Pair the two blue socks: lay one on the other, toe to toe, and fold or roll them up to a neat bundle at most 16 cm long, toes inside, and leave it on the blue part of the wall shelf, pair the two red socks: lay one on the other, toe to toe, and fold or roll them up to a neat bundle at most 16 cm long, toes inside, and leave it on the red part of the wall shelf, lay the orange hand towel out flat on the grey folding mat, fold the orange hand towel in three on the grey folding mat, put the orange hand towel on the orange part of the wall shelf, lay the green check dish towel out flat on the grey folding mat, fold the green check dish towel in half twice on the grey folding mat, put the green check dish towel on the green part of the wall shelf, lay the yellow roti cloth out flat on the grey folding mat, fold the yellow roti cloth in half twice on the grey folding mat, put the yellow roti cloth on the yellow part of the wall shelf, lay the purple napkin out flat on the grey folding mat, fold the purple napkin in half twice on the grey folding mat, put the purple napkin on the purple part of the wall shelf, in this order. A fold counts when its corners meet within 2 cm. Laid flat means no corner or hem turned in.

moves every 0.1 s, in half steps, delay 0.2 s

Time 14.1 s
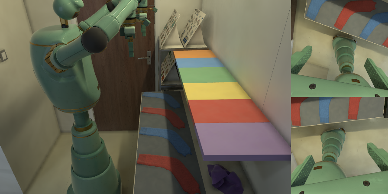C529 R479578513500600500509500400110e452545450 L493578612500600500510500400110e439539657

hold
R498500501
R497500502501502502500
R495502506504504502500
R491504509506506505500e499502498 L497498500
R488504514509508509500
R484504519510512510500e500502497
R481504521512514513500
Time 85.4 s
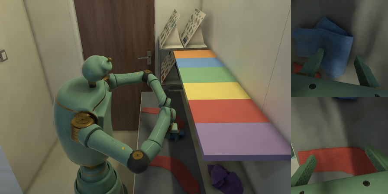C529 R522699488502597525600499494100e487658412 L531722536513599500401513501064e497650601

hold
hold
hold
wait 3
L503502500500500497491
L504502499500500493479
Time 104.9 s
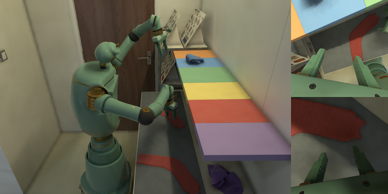C529 R536707559515598512571497430052e495656488 L529613622530596501444518419060e473593673

hold
R503502500500504500500 L496514498500498500500
R510504503500508500500 L487540495498496501500
R513508505498512501500 L484562494498494501492
R517510507497514502500 L484574494497494502500
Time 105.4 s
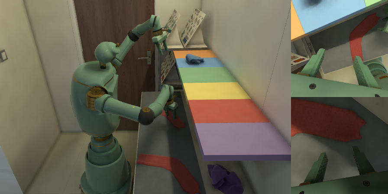C529 R537708559516598511569497428052e495656489 L527617622529596501445517419060e473595675

R521512505497514502494 L481576491497494502495
R518512504496514501500 L477578489497494502500
R516510501497514502493 L475578489496492505500
R515510504500514503500 L473580493497490507500
R515512504500512503500 L468584493496490508500
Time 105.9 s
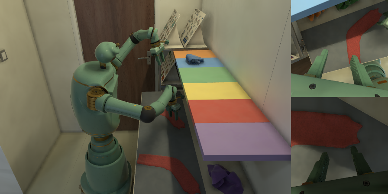C529 R543711560514599506559496419045e497656495 L522639619527596500450514415047e476603682

R512512503498510504500 L461588494497488510500
R511510502498510504500 L458594493498486511503
R508510501500510503500 L457592489497486512500
R507510500501508504500 L456590490497486512495
R507510500501508504500 L454588491497488512500
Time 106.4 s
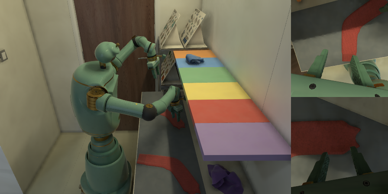C529 R546715561511599503550497413045e499657500 L512664617518598500460508409050e479610685

R508510501501510504500 L455590493497488512500
R509510499500510503500 L459590495498486511500
R509510499498508504500 L460588496498488511500
R508512501499508506500 L462588495497490510500
R508512501499508506500e501504512 L466586497499490508500e523556498
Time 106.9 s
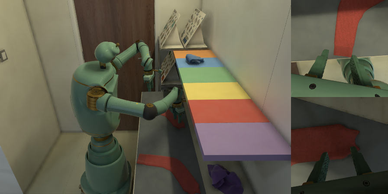C529 R548718561507600503543499410045e500659504 L501687615508600500470503405045e485620685

R508514501498508504500 L470580499499492508500
R508514501498508504500 L474576501499494506500
R507512500498506504500 L482574503499494506500
R504512499498504504500 L488572501
R503512498498502504500 L496566498
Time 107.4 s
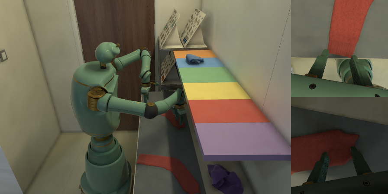C529 R551722561502600501536500407045e500660509 L493713615500600500479500402045e491635683

R502508499 L499548496
L499522498
L497502500
hold
hold
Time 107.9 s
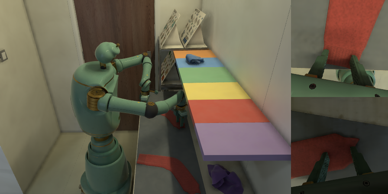C529 R552724561500600500535500406045e501661511 L492723615500600500479500402045e493643682

hold
R498500501
R497502500 L500500500
R497504500 L500504500
R500506500
R500506500 L498504501
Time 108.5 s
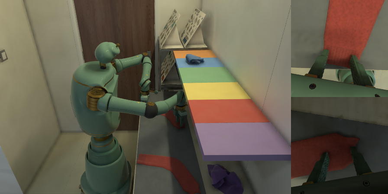C529 R552725561500600500535500406045e501661511 L492724615500600500479499402045e493643682

R500504500 L498504501
R500504500 L499504498500498500500
R498504501 L499504498
R497506500500500500490 L500504500500500500493
R499506498500500500490
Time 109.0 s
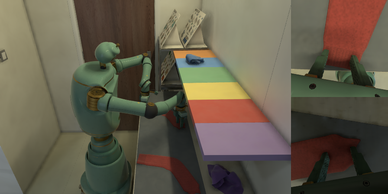C529 R552726561500600500535500406042e500662511 L492725615500600500480500402040e493644682

L500502500
L500504500
R499506498 L500504500
L500504500
R499506498498500501505
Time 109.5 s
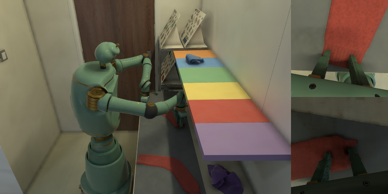C529 R552726561500600500535500406035e500662511 L492726615500600499480499402038e493644682

L500504500
hold
R500506500499500498497
hold
hold
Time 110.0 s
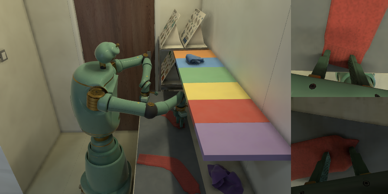C529 R552726561500600500535500406037e500662511 L492726615500600499480499402038e493645682

hold
hold
hold
hold
hold
hold
hold
hold
hold
hold
hold
hold
L500506500
hold
L500504500
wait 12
L500506500
hold
L500504500
hold
hold
hold
hold
hold
hold
hold
hold
R499506498498500501492 L500506500500500500490
L500506500500500500490
L498504501
R500506497500500500500
R500506497500500500492 L500504500501500502494
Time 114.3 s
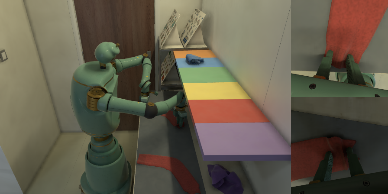C529 R552726561500600500535500406029e500662511 L492726615500600499480499402028e493645682

hold
hold
L498506501
R499508498500500500492 L498506501500500500491
L498504501
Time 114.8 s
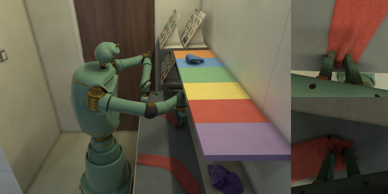C529 R552726561500600500535500406021e500662511 L492726615499600500480499402022e493644682

R499506498497500500495 L500504500500500500495
hold
R499506498498500501495 L501506502500500500495
hold
L498504501
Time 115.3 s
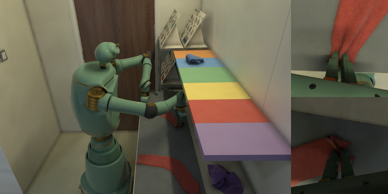C529 R552726561500600500535500406004e500662511 L492726615500600499480499402003e493645682

hold
R500508497
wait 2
R504496502503500490500 L502492503
R508482504506500481500 L505480506
R507468507508500477500 L506468505
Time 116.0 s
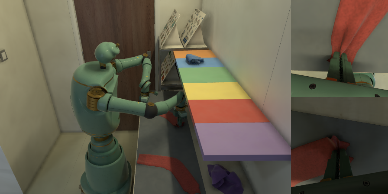C529 R552726562503600500535499406004e500662510 L492725615500600499480499402003e493644682

R507460510510500476500 L503462505502500499500
R507454510510498473500 L503458505
R507450507512498472500 L502454503
R507448507512500472500 L502450503501500502500
R507446507512500472500 L502450503
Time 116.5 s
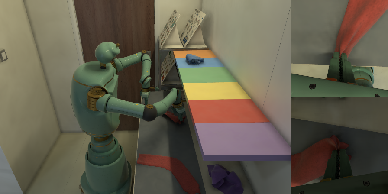C529 R555714564527596510536499407004e498659499 L494715616500600500479500402003e491636684

R509446506512500472500 L502450503
R510446503510500473500 L501450502
R510448503510500476500 L500452500
R510454503508500480500 L500458503
R506472501 L500474503
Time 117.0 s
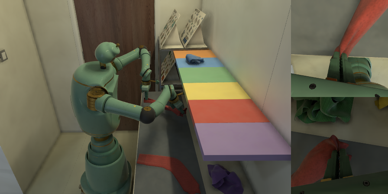C529 R557700565550584519535500406004e496656491 L495701617500600500480500402003e487627686

R500492500502500496500
R500500500 L500500500
hold
hold
hold
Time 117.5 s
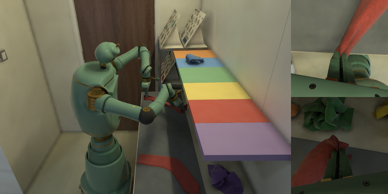C529 R558696565555581521535500406004e495656489 L495697617500600500480500402003e486625686

hold
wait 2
B500495500
B500488500
B500481500
B499474500
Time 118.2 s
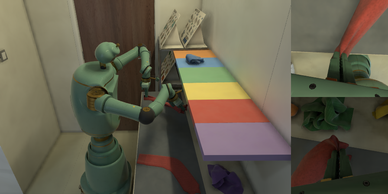C529 R558696564555581521535500406004e495656487 L495698615500600500480500402003e486625684

B499467500
B499461499
B499456499
B499451500
B499447500
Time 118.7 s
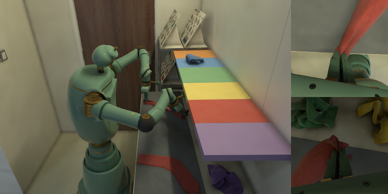C529 R557696541555581521535500406004e494656467 L494698592500600500479500402003e485625664

B499444499
B499441499
B499438499
B499437499
B499438499
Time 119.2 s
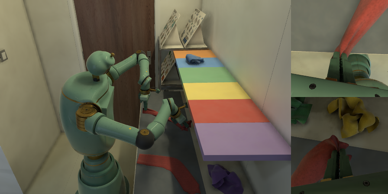C529 R556696508555581521535500406004e493656435 L493698559500600500479500402003e485625632

B498439500
B498440500
B499443499
B499446499
B499449500
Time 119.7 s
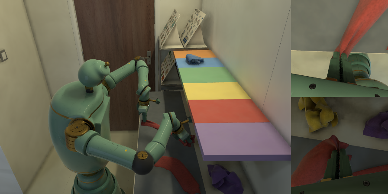C529 R554696477555581521535500406004e491656402 L492697529500600500479500402003e483625598

B499454500
B499460499
B500466499
B500472500
B499478500
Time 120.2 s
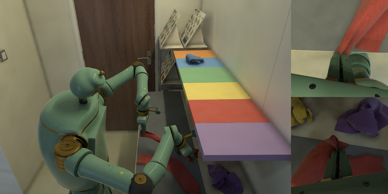C529 R554696452555581521535500406004e490656377 L491697505500600500479500402003e483625574

B499486500
B500493500
hold
hold
hold
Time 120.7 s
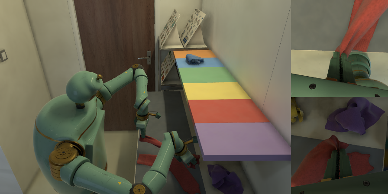C529 R553697446555581520535500406004e490656370 L491698498500600500479500402003e482625567

hold
hold
hold
hold
hold
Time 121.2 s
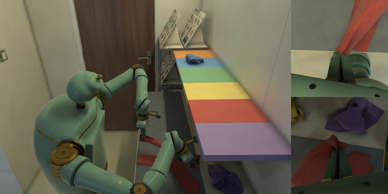C529 R553696446555581520535500406004e490656370 L491698498500600500479500402003e482625567

hold
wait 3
R516508501500500503500 L510508497500498500500
R532516499498500504500 L523518494500496500500
R536520499498500504500 L527522493500496500500
R535522497498500504500 L526522491499496498500
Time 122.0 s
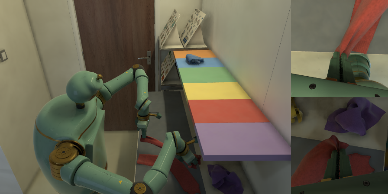C529 R558699446553583520535500406004e491657373 L494700497499600500480500402003e484626566

R529522496499500506500 L522522489499496498500
R522522496497500507500 L515522490499496498500
R512526496494500509500 L507524490500496500500
R501528494494500512500 L502524489500496500500
R490530490493500517500 L492526486
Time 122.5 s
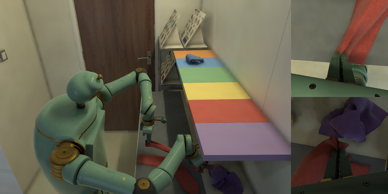C529 R564706445546587517535500406004e493659379 L499707494500600500484500401003e487630562

R481530484492500520500 L487528482
R476530480492500523500 L482530481
R475530479492500523500 L479528481
R476528478492500523500 L479528481
R478526476491500521500 L480526482
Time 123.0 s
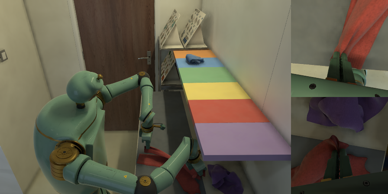C529 R559714441530595511535500406004e494660382 L495714490500600500485500401003e491635557

R479524478491500521500 L483524483
R480522480492500520500 L486522483
R482520481493500517500 L487520485
R483518483493500517500 L487518485
R484514484493500517500 L486514488
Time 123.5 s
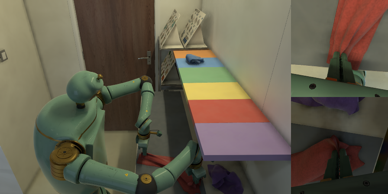C529 R554721435510599504535500406004e494661385 L491721485500600500485500401003e494639551

R485512486493500515500 L487512489
R490506493496500508500 L493506493
hold
hold
hold
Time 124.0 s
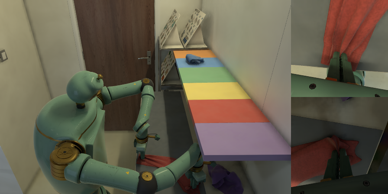C529 R551724432500600499535500406004e495661388 L489724483500600500485500401003e496641549

hold
hold
R499498498 L499500498
hold
R499498498
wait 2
R497502500 L498502501
R497506500 L498504501
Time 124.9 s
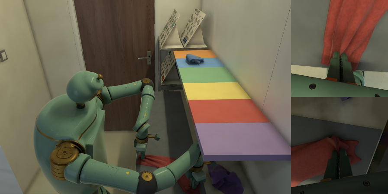C529 R551723432500600500535500406004e495661387 L489724483500600500485500401003e496641548

R497506500 L500506500
R499504498 L500506500
R499504498 L497504500
R500502500500500500540 L497504500500500500540
R500500500500500500540 L497504500500500500540
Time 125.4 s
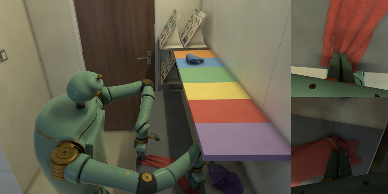C529 R551725432500600500535500406004e494662387 L489725483500600500485500401006e496642548

R500500500500500500532 L498504501500500500527
hold
hold
hold
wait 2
R499480498 L498476501
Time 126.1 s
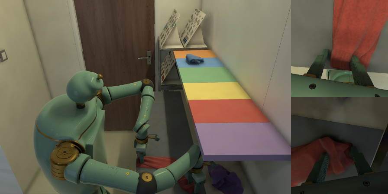C529 R551725432500600500535500406047e494662387 L489725483500600499485499401047e496642549

R499464498500500500503 L500448503500500500500
R502462499 L500440503500506500500
R500472500 L501448504500512500507
R498480501500500497500 L508456514500520500500
R498482501501500494500 L513458525500528500505
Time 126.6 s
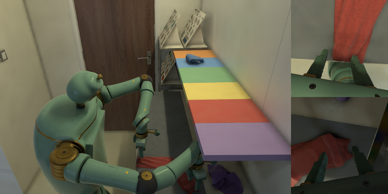C529 R551718431500600500535500406050e495659386 L489714483500600499480499402054e494634551

R497484502502500496500 L517462534500532500500
R498486501502500496500 L524464544502534499506
R498488501504500495500 L529468551503534500500
R497490502504500495500 L530470552501534502505
R496494501501500494500 L526476550500534500500
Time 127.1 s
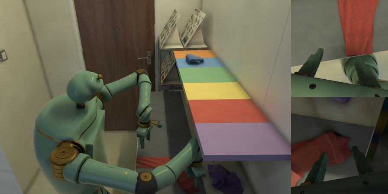C529 R551714432505600502535500406050e494657383 L495704494500600499452499412065e487630563

R496498501 L524482547499534498500
R498500501502500499500 L522488541497534495500
R498500501 L521492539493534493507
L519494540491534494500
L518494542491532494500
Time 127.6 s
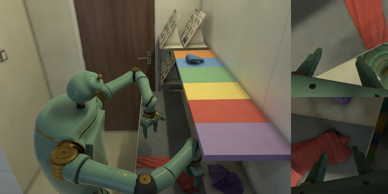C529 R550714432508600503535500406050e494657381 L503699508502600494423498436077e478634576

L516494540491532494500
L515496538491532494507
L513496535491530494500
L513496532491528494500
L511496529492526496500
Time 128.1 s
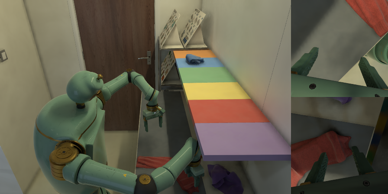C529 R550714432507600503535500406050e494657381 L507698517504599485409498460084e467641587

L510496527492524496505
L509498526492524496500
L506498523494522495500
L502500513498512497500
hold
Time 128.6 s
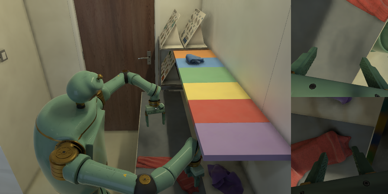C529 R550714432507600503535500406050e494657381 L510697525504597476402499483089e459644592

L500498500500500500500
hold
R500500500
R499516498498500504500
R499532498496500508505
R500542500495500511500
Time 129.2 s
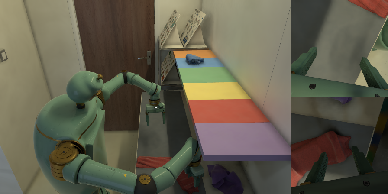C529 R550714432507600503535500406050e494658382 L510697525503597476401500484089e459644592

R503540500497500510496
R500524500
hold
R499500498
hold
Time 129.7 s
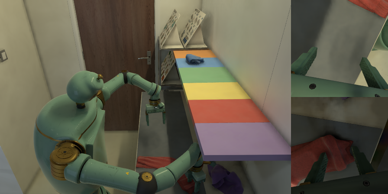C529 R551723432500600500535500406051e494662387 L510697525503597476401500484089e459644592

hold
hold
hold
R498502501
R498506501
R499506498498500501500
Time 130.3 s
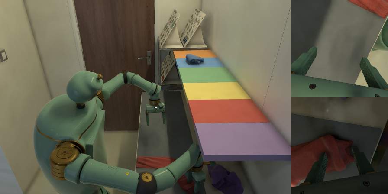C529 R550724432500600500535500406051e494662387 L510697525503597476401500484089e459644592

R499504498
R500504500
R500506500
R499506498
R498504501500500500490
